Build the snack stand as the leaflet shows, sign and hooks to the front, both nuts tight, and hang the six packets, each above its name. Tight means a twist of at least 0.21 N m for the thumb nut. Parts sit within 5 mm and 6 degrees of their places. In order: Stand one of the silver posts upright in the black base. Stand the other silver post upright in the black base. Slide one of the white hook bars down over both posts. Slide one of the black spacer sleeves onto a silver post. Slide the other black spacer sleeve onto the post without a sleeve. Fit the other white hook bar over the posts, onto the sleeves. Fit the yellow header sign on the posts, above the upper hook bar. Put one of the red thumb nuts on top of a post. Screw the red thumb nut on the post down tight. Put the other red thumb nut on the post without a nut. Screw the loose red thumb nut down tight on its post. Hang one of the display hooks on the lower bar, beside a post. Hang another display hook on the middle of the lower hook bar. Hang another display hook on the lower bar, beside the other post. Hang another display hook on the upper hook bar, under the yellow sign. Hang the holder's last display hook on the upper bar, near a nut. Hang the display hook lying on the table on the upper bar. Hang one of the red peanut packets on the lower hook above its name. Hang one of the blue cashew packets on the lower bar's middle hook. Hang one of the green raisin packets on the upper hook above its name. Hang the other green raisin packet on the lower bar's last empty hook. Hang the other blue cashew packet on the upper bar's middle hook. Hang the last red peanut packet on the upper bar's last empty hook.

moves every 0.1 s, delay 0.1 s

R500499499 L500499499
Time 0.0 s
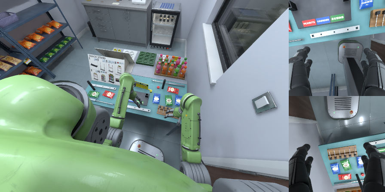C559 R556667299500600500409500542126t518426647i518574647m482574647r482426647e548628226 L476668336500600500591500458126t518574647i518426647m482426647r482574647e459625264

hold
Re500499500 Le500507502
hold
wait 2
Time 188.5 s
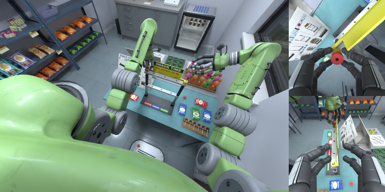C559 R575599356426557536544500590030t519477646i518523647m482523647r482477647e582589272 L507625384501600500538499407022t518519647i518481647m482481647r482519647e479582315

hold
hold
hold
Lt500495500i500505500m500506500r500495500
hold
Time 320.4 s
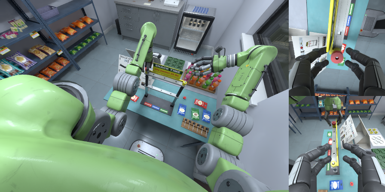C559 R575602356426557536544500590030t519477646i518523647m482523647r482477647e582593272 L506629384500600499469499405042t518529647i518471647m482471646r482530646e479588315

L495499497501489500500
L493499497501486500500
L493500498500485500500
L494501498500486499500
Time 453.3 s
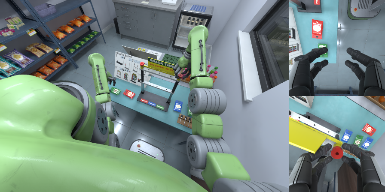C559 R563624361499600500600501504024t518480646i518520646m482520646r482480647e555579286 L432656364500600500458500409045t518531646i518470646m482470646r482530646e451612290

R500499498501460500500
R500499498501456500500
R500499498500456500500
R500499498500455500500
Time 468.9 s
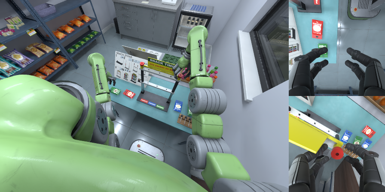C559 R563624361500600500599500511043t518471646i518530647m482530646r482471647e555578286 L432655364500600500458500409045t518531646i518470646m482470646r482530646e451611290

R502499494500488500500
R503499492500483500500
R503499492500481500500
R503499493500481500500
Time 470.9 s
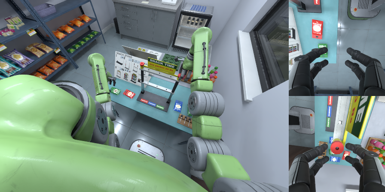C559 R567624360500600500525500597042t518471646i518529647m482529646r482471647e557584286 L432656364500600500458500409045t518531646i518470646m482470646r482530646e451612290

hold
hold
R501499498t500503500i500496500m500496500r500505500
Rt500504500i500495500m500495500r500506500
Rt500504500i500495500r500506500
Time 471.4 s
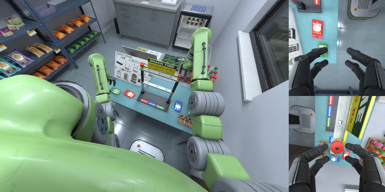C559 R567625360500600500525500597039t518472646i518527647m482528646r482473647e557583286 L432656364500600500458500409045t518531646i518470646m482470646r482530646e451612290

Rt500504500i500495500m500495500r500506500
Rt500504500i500495500m500496500r500506500
Rt500504500i500495500m500496500r500506500
Rt500504500i500495500m500496500r500506500
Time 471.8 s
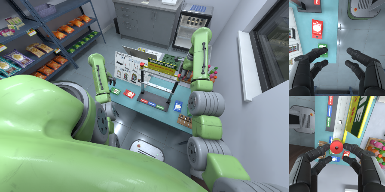C559 R567625360500600500525500597029t518477646i518522647m482522646r482480647e557583286 L432656364500600500458500409045t518531646i518470646m482470646r482530646e451612290

Rt500499500i500500499m500496500r500506499
Rt500499500i500500499m500496500r500506499
Rm500496500r500506500
Rm500496500
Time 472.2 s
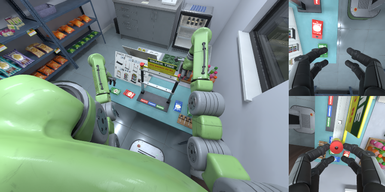C559 R568625360500600500525500597029t518477647i518522646m482518646r482487646e557583286 L432656364500600500458500409045t518531646i518470646m482470646r482530646e451612290

Rm500496500r500505500
Rm500496500r500505500
Rm500496500r500505500
Rm500495500r500504500
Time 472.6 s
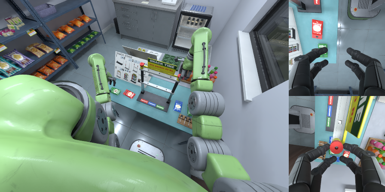C559 R567625360500600500525500597029t518477647i518522646m482513646r482493647e557583286 L432656364500600500458500409045t518531646i518470646m482470646r482530646e451612290

Rm500495500
Rm500495500
Rm500495500
Rt500501500m500499499r500502499
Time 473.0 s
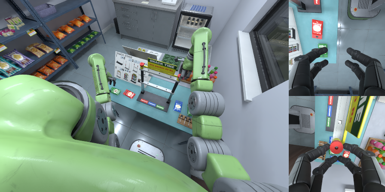C559 R567625360500600500525500597029t518477647i518522646m482509647r482495647e557583286 L432656364500600500458500409045t518531646i518470646m482470646r482530646e451612290

Rt500512496i500483494m500483491r500518490
Rt500524490i500467485m500469480r500533478
Rt500530484i500458475m500460470r500540468
Rt500529485i500459476m500461471
Rt500529485r500539469
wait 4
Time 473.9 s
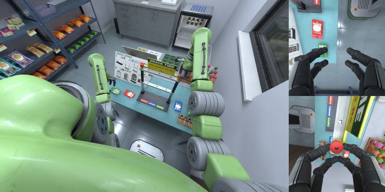C559 R567625360500600500525500597023t519481645i518520646m482507645r482497646e557583286 L432656363500600500458500409045t518531646i518470646m482470646r482530646e451612290

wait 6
R500498497500501500500
R500498497500503500500
R500498497500505501500
R500498497500505501500
R500498497500505500500
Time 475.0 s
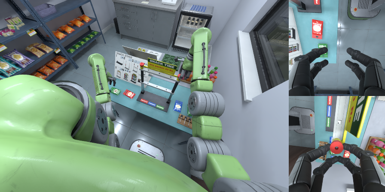C559 R567625359500600500529500596023t518481645i518519646m482507645r482497646e557583285 L432656363500600500458500409045t518531646i518470646m482470646r482530646e451612290

R500498497501505500500
R500498497501505500500
R501498497500505500500
R500498497500505500500
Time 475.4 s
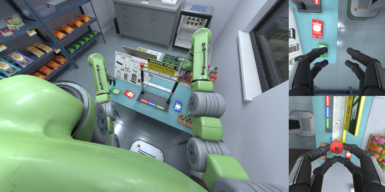C559 R567625359500600500536500593023t518481645i518519646m482507645r482497646e557583285 L432656363500600500458500409045t518531646i518470646m482470646r482530646e451612290

R500498498500505501500
R500498498500504501500
hold
R500498497500502500500
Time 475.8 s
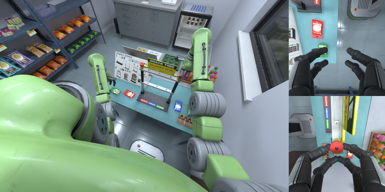C559 R567625359500600500541500591023t518481645i518519646m482507645r482497646e557582285 L432656363500600500458500409045t518531646i518470646m482470646r482530646e451612290

R500498497500503500500
hold
R500498497500502500500
R501498497500502500500
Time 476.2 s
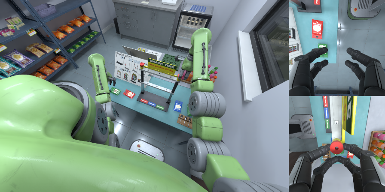C559 R567625359500600500543500590023t517481645i518519646m482507645r482497646e557582284 L432656363500600500458500409045t518531646i518470646m482470646r482530646e451612290

R501498498501502500500
R501498498501503500500
hold
R500498497500502501500
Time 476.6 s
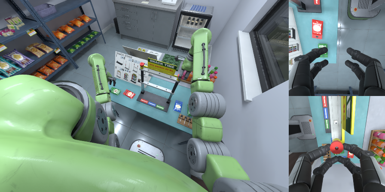C559 R567625359500600500545500589023t518481645i518519646m482507645r482497646e557582284 L432656363500600500458500409045t518531646i518470646m482470646r482530646e451612290

R501498497500503501500
R501498498500504500500
R501498498500504500500
R500498497500504500500
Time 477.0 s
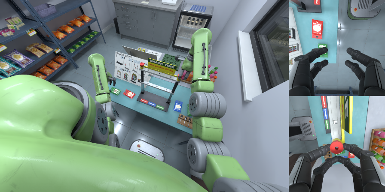C559 R567625358500600500548500588023t518481645i518519646m482507645r482497646e557582284 L432656363500600500458500409045t518531646i518470646m482470646r482530646e451612290

hold
R500498497500503500500t501528486i499459475
hold
R501498498500502501500i499459475
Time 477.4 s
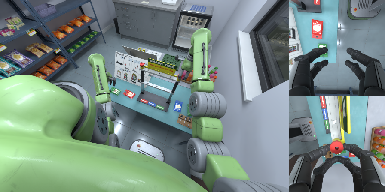C559 R567625358500600500551500586023t518481645i518519646m482507645r482497646e557582284 L432656363500600500458500409045t518531646i518470646m482470646r482530646e451612290

R501498497501503501500i499459475
R500498497501504500500i499459476
R500498497500504500500i499459475
R500498497500504500500i499459475
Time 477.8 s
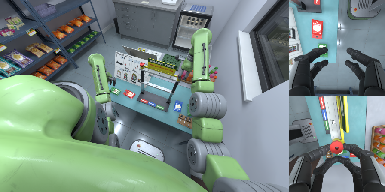C559 R567625358500600500554500584023t518481645i518519646m482507645r482497646e557582283 L432656363500600500458500409045t518531646i518470646m482470646r482530646e451612290

Ri498459475
R501497498500502500500i498459475
R501497498500502500500i498459475
R501498498500503500500i498459475
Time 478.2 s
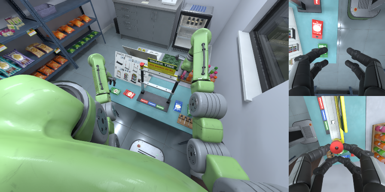C559 R567625358500600500557500582023t518481645i518519646m482507645r482497646e556581283 L432656363500600500458500409045t518531646i518470646m482470646r482530646e451612290

Ri498459475
R500498497501503501500i498459475
R500498496501505501500i498459475
Ri498459475
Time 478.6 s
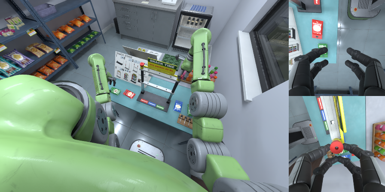C559 R567625358500600500559500580023t518481645i518519646m482507645r482497646e557581283 L432656363500600500458500409045t518531646i518470646m482470646r482530646e451612290

R501497498500503500500i498459475
R500497498500503500500i498459475
Ri498459475
R501499498500500500500i498459475
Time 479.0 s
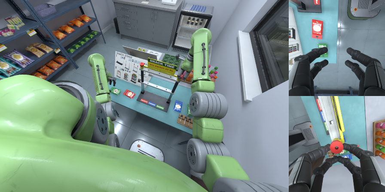C559 R567625358500600500563500578023t517481645i518519646m482507645r482497646e556581283 L432656363500600500458500409045t518531646i518470646m482470646r482530646e451612290

Ri498459475
Ri498459475
Ri497459475
Ri497459475
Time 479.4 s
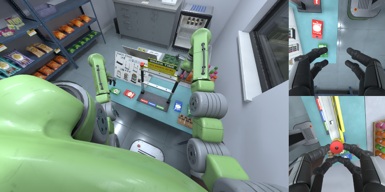C559 R567625358500600500562500578023t517481645i518519645m482507645r482497646e556581283 L432656363500600500458500409045t518531646i518470646m482470646r482530646e451612290

Ri497459475
Ri497459475
R500498497500502500500i497459475
R500498497500503500500i497459475
R500499497501504500500i497459475
R500499497501504500500i497459475
